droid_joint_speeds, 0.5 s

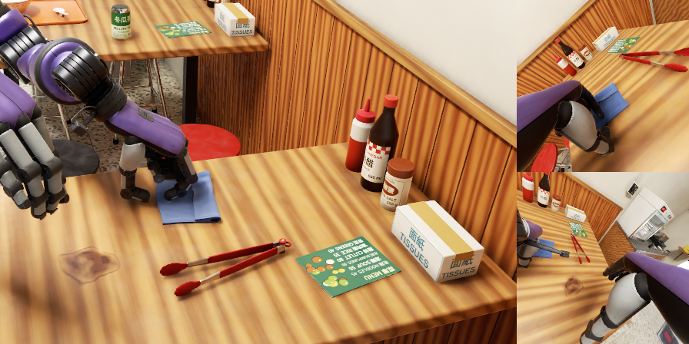R joints 65 24 -63 110 33 -99 66, 759 -87 217, 0 0 -100, 100 0 0, 168, tips 26 -18 216, 37 182 218, 7 183 219, -22 184 213, -49 181 180. L joints 37 12 -36 90 -6 -96 64, 848 253 6, 0 1 -100, -82 -58 -1, 12, tips 29 -54 196, 30 -110 198, 11 -76 130, -17 -70 116, -37 -68 104. Torso joints 481. Camera 1494 -810 856, -30 80 -53, 91 40 8

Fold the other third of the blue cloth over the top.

[0.00, 0.00, 0.00, 0.00, 0.00, 0.00, 0.00, 0.00, 0.000, 0.000, 0.000, 0.000, 0.000, 0.000, 0.000, 0.000, 0.000, 0.000, 0.000, 0.000, 0.000, 0.000, 0.000, 0.00, 0.00, 0.00, 0.00, 0.00, 0.00, 0.00, 0.98, 0.000, -0.003, 0.000, 0.002, 0.011, 0.000, 0.000, 0.000, 0.000, 0.000, 0.000, 0.000, 0.000, 0.000, 0.000, 0.000]
